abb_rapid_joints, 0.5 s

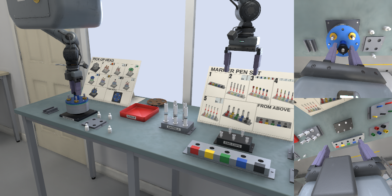R joints -44 121 17 102 -56 15 123, 434 -483 316, 0 0 -100, 0 -100 0, 94. L joints 55 72 -101 125 -57 -33 -51, 249 324 134, 0 0 -100, -8 -100 0, 38. Torso joints 655. Base. Camera -445 -729 496, 74 59 -32, 62 -79 -2
T_ROB_R: MoveAbsJ [-44.3,120.7,17.5,101.6,-55.6,15.1,122.9], vmax, fine, tool0;
T_ROB_R: g_MoveTo 94.0;
T_ROB_L: MoveAbsJ [55.4,72.1,-100.9,124.9,-56.7,-32.5,-50.9], vmax, fine, tool0;
T_ROB_L: g_MoveTo 37.8;
Set_torso [654.7];
Set_base [0.0,0.0,0.0];

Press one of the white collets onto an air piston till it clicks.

T_ROB_L: MoveAbsJ [53.9,73.3,-96.3,127.6,-61.0,-32.2,-10.4], vmax, fine, tool0;
Set_base [0.1,0.0,0.0];
